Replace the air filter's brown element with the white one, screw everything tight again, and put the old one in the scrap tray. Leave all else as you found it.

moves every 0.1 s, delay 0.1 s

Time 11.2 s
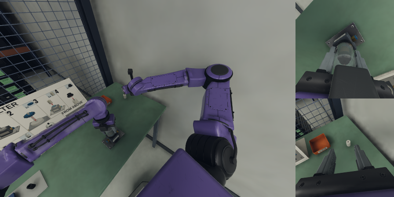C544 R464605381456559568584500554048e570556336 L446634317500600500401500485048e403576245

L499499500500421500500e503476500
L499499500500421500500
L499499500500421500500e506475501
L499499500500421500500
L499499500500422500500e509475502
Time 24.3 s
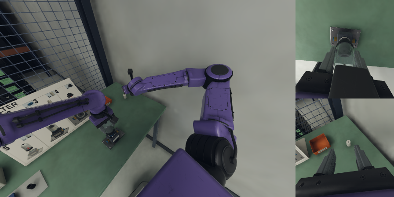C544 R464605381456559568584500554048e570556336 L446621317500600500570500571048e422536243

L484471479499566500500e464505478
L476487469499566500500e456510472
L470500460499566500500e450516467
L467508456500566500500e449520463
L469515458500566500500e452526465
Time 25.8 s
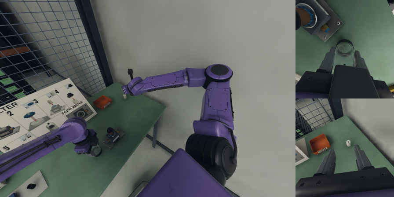C544 R464605381456559568584500554048e570556336 L430642295500600500500500400048e388567225

hold
hold
L500501500
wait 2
L500500500500500500519
hold
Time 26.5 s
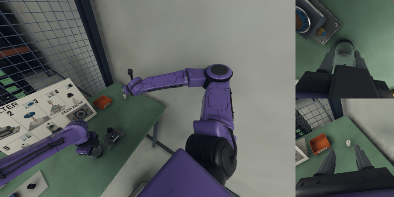C544 R464605381456559568584500554048e570556336 L430645295500600500497500400048e387570226

hold
hold
L500494500501507500500
L500484500501519500500
L500469500500535500500e498495495
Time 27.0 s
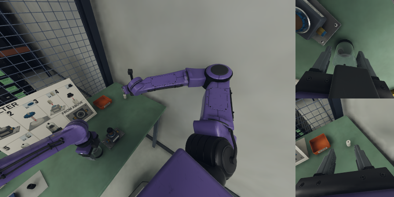C544 R464605381456559568584500554048e570556336 L430645295500600500494500400067e387570226

L500456500500551500500e498492494
L501447500500562500500e498492494
L501443502500568500500e499491496
L505449507500571500500e503497505
L512461516500572500500e509503517
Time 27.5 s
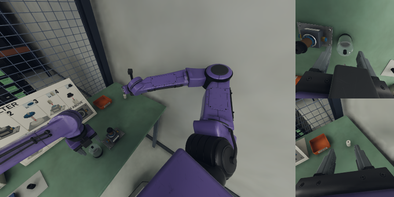C544 R464605381456559568584500554048e570556336 L430630295500600500439500421067e387567223

L520476526500572500500e515512528
L526488534500572500500e523518539
L529495539500572500476e527523541
L531498542500572500500e533526544
L530504539500571500500e535528541
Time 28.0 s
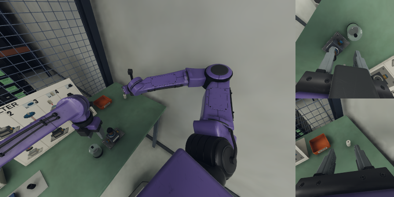C544 R464605381456559568584500554048e570555336 L438619306500600500401500512042e392571233

L526511534501568500500e532533533
L520520525501560500500
L512527516501549500500
L506527507501534500500
L502519502501520500500
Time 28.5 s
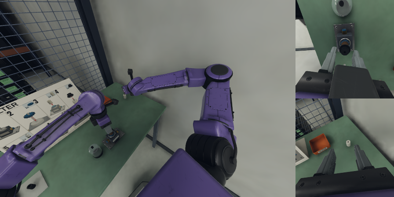C544 R464605381456559568584500554048e570556336 L446625317500600499440500580043e403582245

L500510500
L500503500
hold
hold
hold
L500500500500500500469
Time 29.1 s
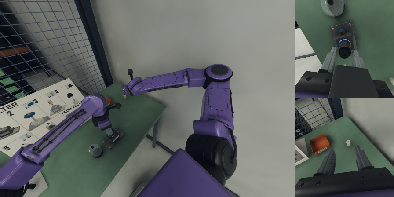C544 R464605381456559568584500554048e570556336 L446629317500600500451500587043e404586245

hold
hold
hold
L500500500500488500500
L500500500500467500500e499492501
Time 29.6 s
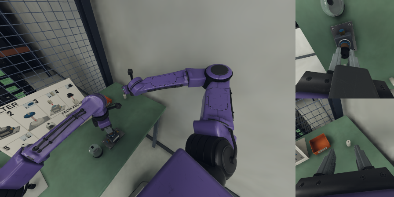C544 R464605381456559568584500554048e570556336 L446629317500600500451500587021e404586246

L500500500500446500500
L500500500500433500500e497481500
L500500500500427500500
L500500500500426500500e497476499
L500500499500425500500
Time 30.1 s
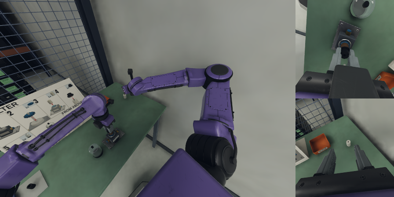C544 R464605381456559568584500554048e570556336 L446628317500600500410500543021e403581246

L500500499500425500500e499477499
L500500499500424500500
L500500499500424500500e501477499
L500500499500424500500
L500500500500425500500e504476500
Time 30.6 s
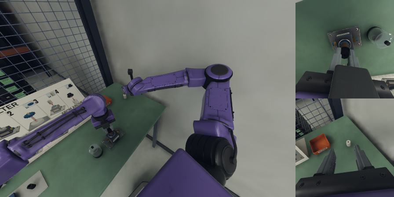C544 R464605381456559568584500554048e570556336 L446628317500600500420500440021e403572245

L500500500500425500500
L500500500500425500500e506477500
L500500500500425500500
L500500500500425500500
L500500500500424500500e510474500
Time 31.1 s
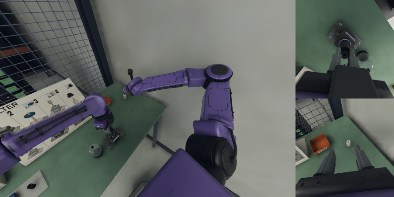C544 R464605381456559568584500554048e570556336 L446628317500600500505500400021e405562245

L500500500500424500500
L500500500500424500500e512476500
L500500500500425500500
L500500500500425500500
L500500500500425500500e517475499
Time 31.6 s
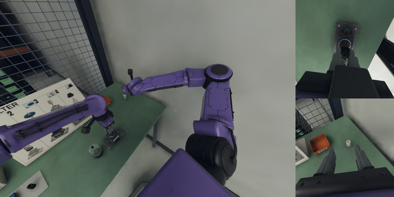C544 R464605381456559568584500554048e570556336 L446628317500600500586500449021e409552245

L500500500500425500500
L500500500500424500500e519478500
L500500500500424500500
L500500500500424500500
L499500500500425500500e526479501
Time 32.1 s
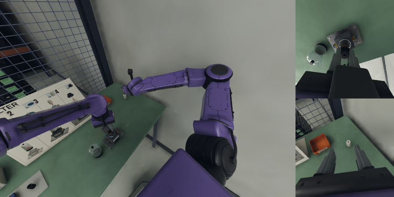C544 R464605381456559568584500554048e570556336 L446628317500600500594500534021e416543245

L499500500500425500500
L499500500500437500500
L499500500500457501500
hold
hold
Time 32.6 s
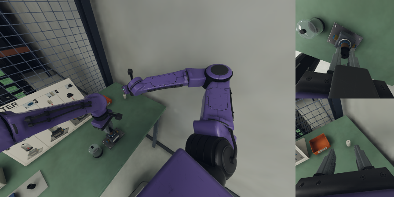C544 R464605381456559568584500554048e570556336 L446628317500600500529500596021e426535245

hold
hold
hold
L499500500500509500515e494504500
L499500500500520500500
L500500500500539500500
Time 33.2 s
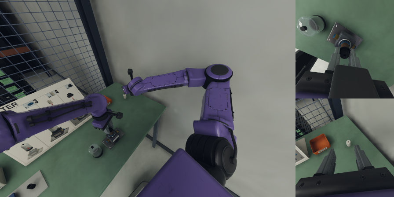C544 R464605381456559568584500554048e570556336 L446628317500600500526500597036e427535245

L500500500500556500500e477516500
L500500500500569500500
L500500500500575500500e472523500
L500500500500577500500
L500500500500577500500e476525500
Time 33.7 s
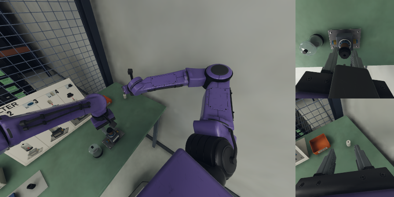C544 R464605381456559568584500554048e570556336 L446628317500600500575500566036e419540245

L500500500500578500500
L500500500500578500500e479528500
L500500500500578500500
L499500500501578500500e483527500
L499500500501578500500e485527500
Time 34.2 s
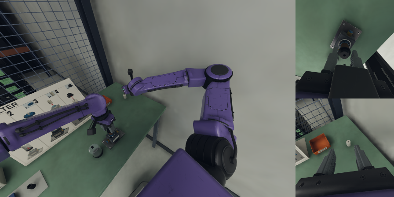C544 R464605381456559568584500554048e570556336 L446628317500600500596500471036e410550245

L500500500501578500500
L500500500500578500500e488528500
L500500500500577500500
L500500500500578500500e491530501
L500500500500578500500
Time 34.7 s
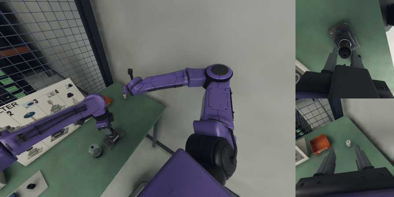C544 R464605381456559568584500554048e570556336 L446628317500600500516500401036e405560245

L500500500501578500500e494529501
L500500500501578500500
L500500499501578500500e495527499
L500500499500578500500
L500500499500578500500e499526501
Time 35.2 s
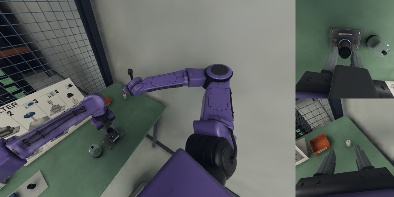C544 R464605381456559568584500554048e570556336 L446628317500600500424500435036e403570245

L500501500500575500500
L500501500500559500500e502522502
L500500500501541500476
L500500500501523500500
L500500500500509500500
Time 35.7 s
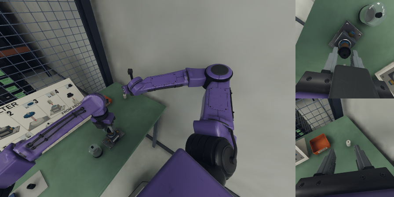C544 R464605381456559568584500554048e570555336 L446628317500600500401500513036e403579245

L500500500500484500500
L500500500500459500500e499487501
L500500500500439500500
L500500500500429500500e500479500
L500500500500426500500
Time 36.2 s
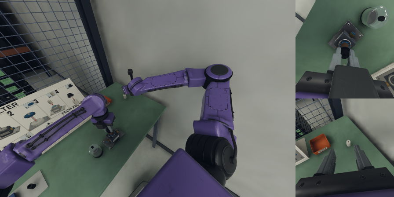C544 R464605381456559568584500554048e570556336 L446628317500600500400500496021e403577245

L500500500500425500500
L500500500500425500500e503473499
L500500500500424500500e504474499
L500500500500424500500
L500500500500424500500e506475499
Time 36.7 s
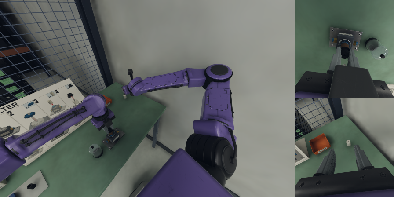C544 R464605381456559568584500554048e570556336 L446628317500600500447500415021e404567245

L500500500500424500500
L500500500500424500500e509476500
L500500500500424500500
L500500500500424500500e511476500
L500500500500425500500
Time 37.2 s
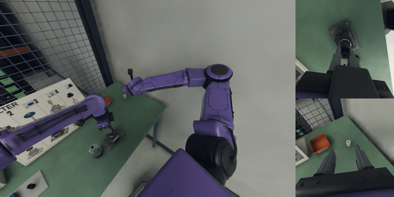C544 R464605381456559568584500554048e570556336 L446628317500600500533500406021e407557245

L500500500500425500500
L500500500500425500500e516475500
L500500500500424500500
L500500500500424500500
L500500500500424500500e521477500
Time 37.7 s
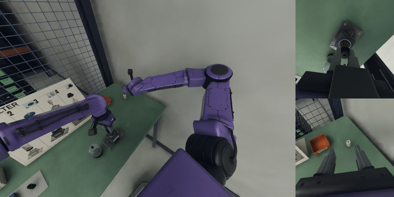C544 R464605381456559568584500554048e570556336 L446628317500600500599500485021e412548245

L500500500500424500500
L500500500500424500500
L500500500500424500500e526479500
L499500500500428500500
L499500500500446500500
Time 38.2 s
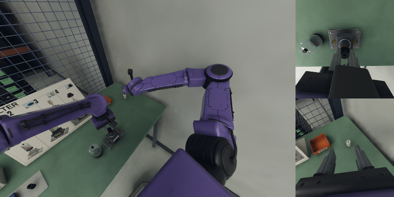C544 R464605381456559568584500554048e570556336 L446628317500600500574500568021e421539245

hold
hold
hold
hold
hold
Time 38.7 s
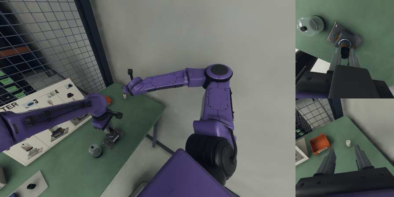C544 R464605381456559568584500554048e570556336 L446628317500600500526500597021e426535245

L499500500500509500515
L499500500500520500500
L500500500500539500500e484511500
L500500500500556500500
L500500500500568500500e474521500
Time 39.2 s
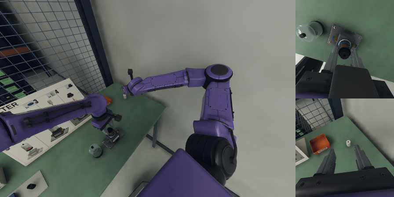C544 R464605381456559568584500554048e570556336 L446628317500600500547500589036e424536245

L500500500500575500500
L500500500500577500500e474525500
L500500500500578500500
L500500500500578500500e478526500
L499500500500578500500
